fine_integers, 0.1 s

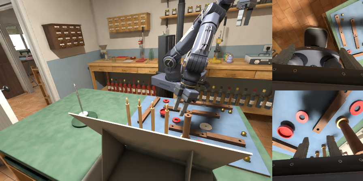R 351 -516 115, -12 -24 -96, 91 -42 -1, 43. L 378 -8 469, 0 0 -100, 0 -100 0, 110. Base. Camera 636 -957 459, -74 53 -42, 61 79 -7
35082,-51602,11550,25136,16031,-3553,4294,37825,-819,46858,-31393,-2,33,11000,0,0,0

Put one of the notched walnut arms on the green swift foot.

39039,-49813,11217,26577,12661,-4901,4294,37821,-826,46874,-31407,0,25,11000,7,-6,7
